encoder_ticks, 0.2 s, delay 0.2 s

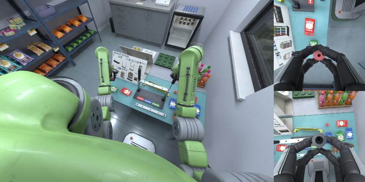R joints -20 -3 80 50 39 -134 158, 585 -62 425, 40 -4 -92, -6 -100 1, 17, tips 18 -16 146, 18 17 147, -18 5 145, -18 -5 145. L joints 31 -6 64 59 69 -159 39, 455 421 300, 0 1 -100, -100 0 0, 0, tips 19 1 146, 18 -6 146, -18 -7 145, -18 8 147. Torso joints 836. Base. Camera 96 29 917, 47 21 -86, 40 -92 0
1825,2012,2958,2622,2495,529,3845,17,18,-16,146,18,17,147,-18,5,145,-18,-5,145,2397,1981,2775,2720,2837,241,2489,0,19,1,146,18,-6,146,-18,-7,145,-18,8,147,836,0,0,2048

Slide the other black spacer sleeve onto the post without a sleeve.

1827,1981,2912,2657,2451,601,3804,2,19,0,140,17,-7,136,-18,-16,133,-18,16,133,2397,1981,2778,2718,2838,239,2490,0,19,-3,144,18,4,142,-18,0,142,-18,-3,142,836,0,0,2048
